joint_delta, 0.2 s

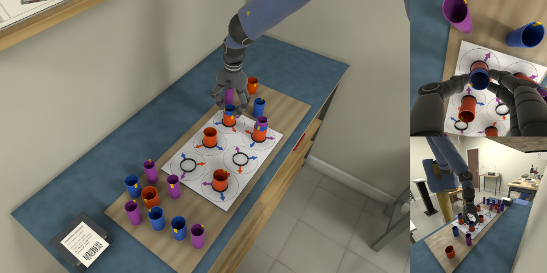R joints -10 129 -51 100 -23 31 -46, 382 -915 99, 1 3 -100, -86 51 1, 35, tips 0 -29 176, 15 28 178, -15 28 178. Torso joints 705. Camera 583 -109 887, -9 -65 -76, -99 13 0

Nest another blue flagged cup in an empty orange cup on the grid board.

R500500500500500500500504t500498500i500502500m500502500
